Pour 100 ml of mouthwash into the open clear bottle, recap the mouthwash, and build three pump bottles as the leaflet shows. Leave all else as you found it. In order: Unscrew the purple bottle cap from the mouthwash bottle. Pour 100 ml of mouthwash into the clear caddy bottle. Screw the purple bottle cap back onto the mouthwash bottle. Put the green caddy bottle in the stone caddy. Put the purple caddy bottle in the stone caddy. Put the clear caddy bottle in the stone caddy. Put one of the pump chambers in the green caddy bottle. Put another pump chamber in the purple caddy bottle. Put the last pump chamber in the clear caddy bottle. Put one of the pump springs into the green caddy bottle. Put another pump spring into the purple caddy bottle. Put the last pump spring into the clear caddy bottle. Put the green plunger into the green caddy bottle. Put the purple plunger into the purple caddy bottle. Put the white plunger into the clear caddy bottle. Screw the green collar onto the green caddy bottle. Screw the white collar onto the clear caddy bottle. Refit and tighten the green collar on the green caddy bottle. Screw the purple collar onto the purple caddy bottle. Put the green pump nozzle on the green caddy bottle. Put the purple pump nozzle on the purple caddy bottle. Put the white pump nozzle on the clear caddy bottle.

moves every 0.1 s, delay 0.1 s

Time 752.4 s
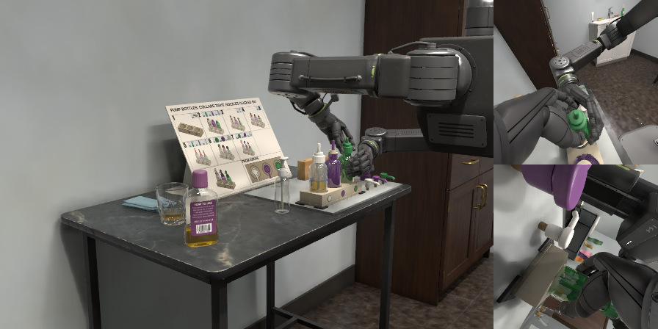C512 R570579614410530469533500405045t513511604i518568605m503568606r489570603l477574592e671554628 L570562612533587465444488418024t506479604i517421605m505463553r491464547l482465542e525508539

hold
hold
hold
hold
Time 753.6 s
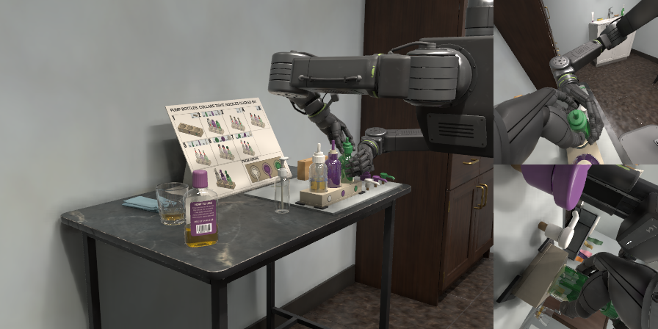C512 R570579614410530469533500405045t513511604i518568605m503568606r489570603l477574592e671554628 L570562612533587465444488418024t506479604i517421605m505463553r491464547l482465542e525508539

hold
hold
hold
hold
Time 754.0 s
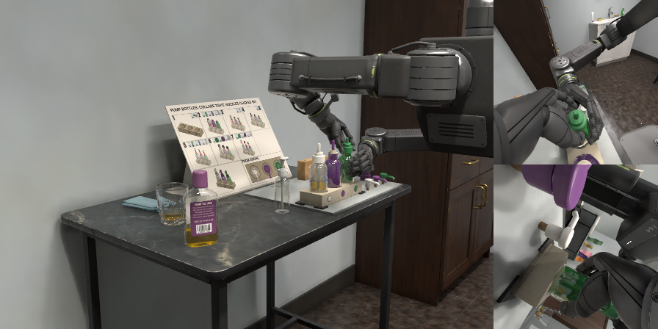C512 R570579614410530469533500405045t513511604i518568605m503568606r489570603l477574592e671554628 L570562612533587465444488418024t506479604i517421605m505463553r491464547l482465542e525508539

hold
hold
hold
hold
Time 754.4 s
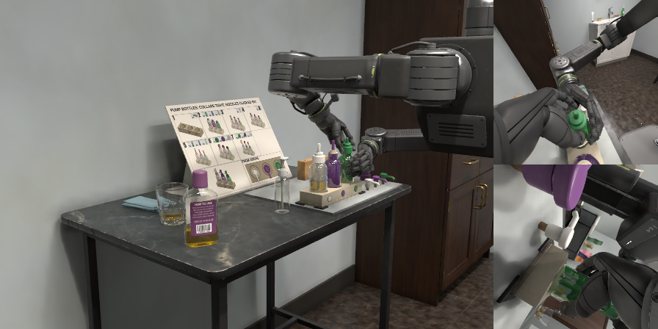C512 R570579614410530469533500405045t513511604i518568605m503568606r489570603l477574592e671554628 L570562612533587465444488418024t506479604i517421605m505463553r491464547l482465542e525508539

hold
hold
hold
hold
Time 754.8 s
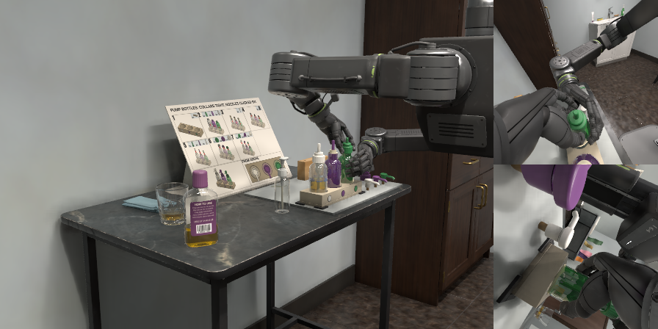C512 R570579614410530469533500405045t513511604i518568605m503568606r489570603l477574592e671554628 L570562612533587465444488418024t506479604i517421605m505463553r491464547l482465542e525508539

hold
hold
hold
hold
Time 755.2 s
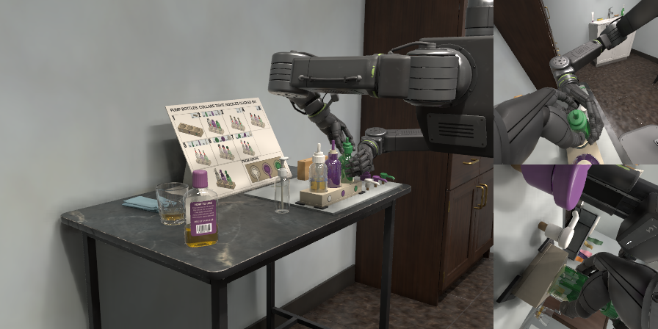C512 R570579614410530469533500405045t513511604i518568605m503568606r489570603l477574592e671554628 L570562612533587465444488418024t506479604i517421605m505463553r491464547l482465542e525508539

hold
hold
hold
hold
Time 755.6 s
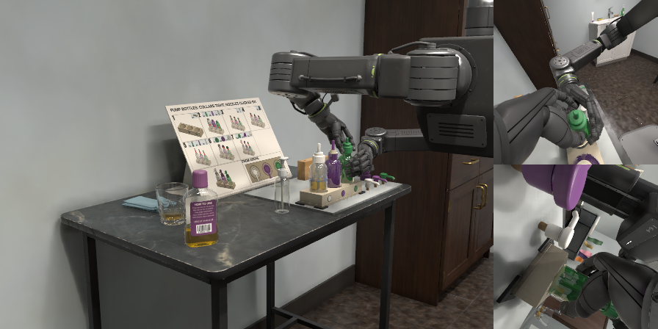C512 R570579614410530469533500405045t513511604i518568605m503568606r489570603l477574592e671554628 L570562612533587465444488418024t506479604i517421605m505463553r491464547l482465542e525508539

hold
hold
hold
hold
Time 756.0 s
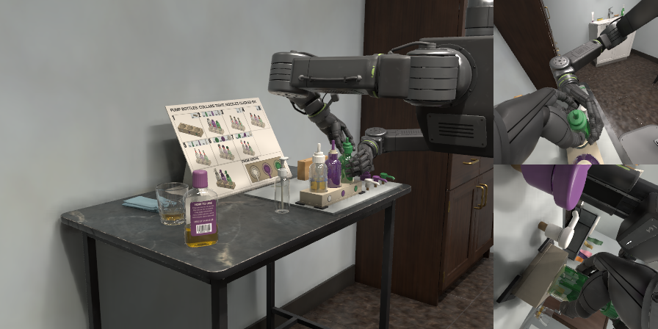C512 R570579614410530469533500405045t513511604i518568605m503568606r489570603l477574592e671554628 L570562612533587465444488418024t506479604i517421605m505463553r491464547l482465542e525508539

hold
hold
hold
hold
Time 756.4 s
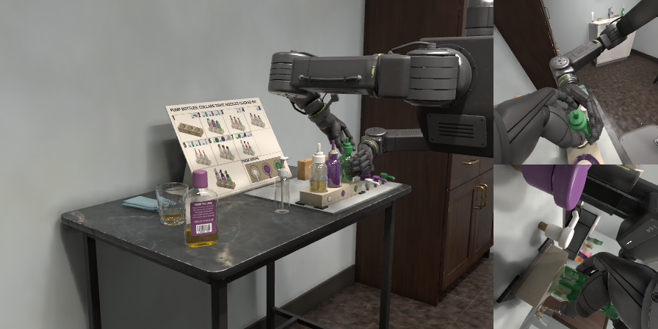C512 R570579614410530469533500405045t513511604i518568605m503568606r489570603l477574592e671554628 L570562612533587465444488418024t506479604i517421605m505463553r491464547l482465542e525508539

hold
hold
hold
hold
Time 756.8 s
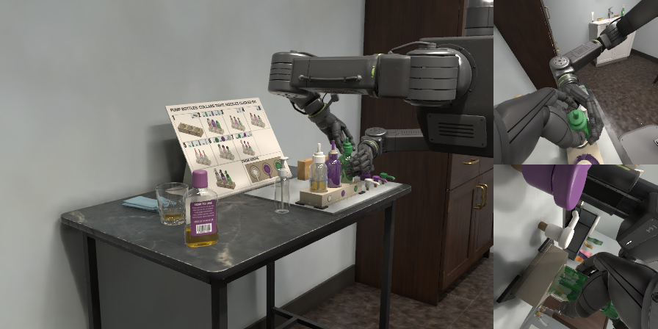C512 R570579614410530469533500405045t513511604i518568605m503568606r489570603l477574592e671554628 L570562612533587465444488418024t506479604i517421605m505463553r491464547l482465542e525508539

hold
hold
hold
hold
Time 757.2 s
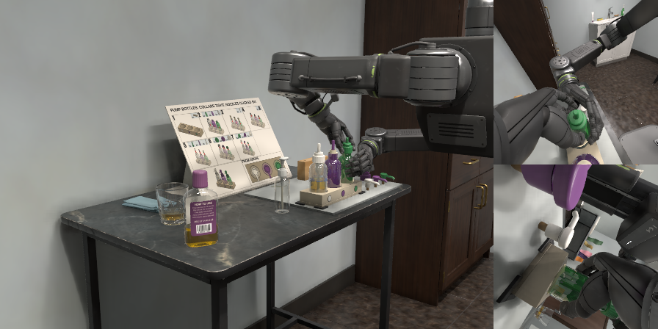C512 R570579614410530469533500405045t513511604i518568605m503568606r489570603l477574592e671554628 L570562612533587465444488418024t506479604i517421605m505463553r491464547l482465542e525508539

hold
hold
hold
hold
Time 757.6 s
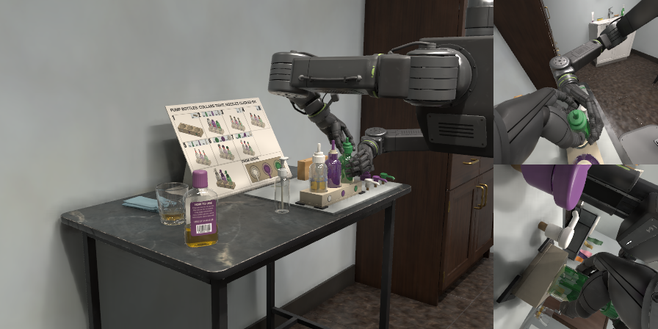C512 R570579614410530469533500405045t513511604i518568605m503568606r489570603l477574592e671554628 L570562612533587465444488418024t506479604i517421605m505463553r491464547l482465542e525508539

hold
hold
hold
hold
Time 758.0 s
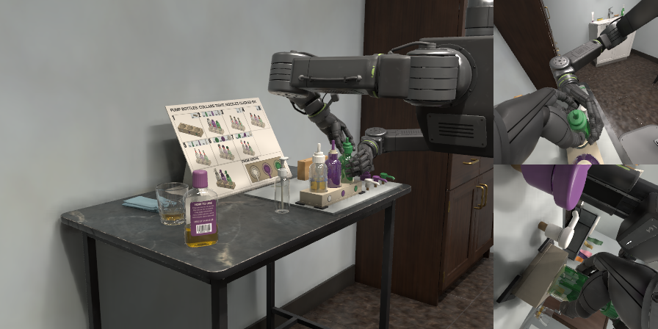C512 R570579614410530469533500405045t513511604i518568605m503568606r489570603l477574592e671554628 L570562612533587465444488418024t506479604i517421605m505463553r491464547l482465542e525508539

hold
hold
hold
hold
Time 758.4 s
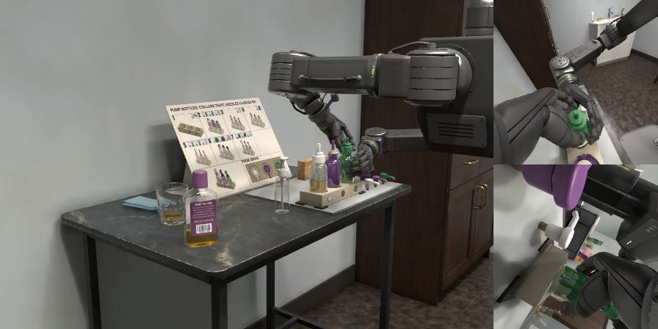C512 R570579614410530469533500405045t513511604i518568605m503568606r489570603l477574592e671554628 L570562612533587465444488418024t506479604i517421605m505463553r491464547l482465542e525508539

hold
hold
hold
hold
